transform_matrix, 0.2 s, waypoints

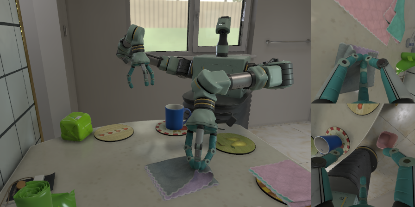R 409 -260 170, 10 23 -97, -63 -74 -23, 105, tips 0 -61 147, 53 30 146, -52 30 147. L 756 161 61, 60 16 -79, 76 20 62, 0, tips 0 7 148, 8 -4 149, -8 -3 148. Camera 1248 338 393, -81 -51 -30, -53 85 -1
right matrix: 0.768 -0.633 0.096 0.409 -0.636 -0.738 0.226 -0.260 -0.072 -0.235 -0.969 0.170; gripper: 0.105; thumb: 0.000 -0.061 0.147; index: 0.053 0.030 0.146; middle: -0.052 0.030 0.147
left matrix: -0.254 0.761 0.597 0.756 0.967 0.200 0.157 0.161 0.000 0.617 -0.787 0.061; gripper: 0.000; thumb: 0.000 0.007 0.148; index: 0.008 -0.004 0.149; middle: -0.008 -0.003 0.148

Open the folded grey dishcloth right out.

right matrix: 0.768 -0.633 0.096 0.409 -0.636 -0.738 0.225 -0.261 -0.071 -0.234 -0.970 0.170; middle: -0.053 0.031 0.147
left matrix: -0.117 0.782 0.612 0.737 0.993 0.092 0.073 0.135 0.001 0.616 -0.787 0.104; thumb: 0.000 -0.006 0.141; index: -0.009 0.005 0.139; middle: 0.007 0.004 0.140
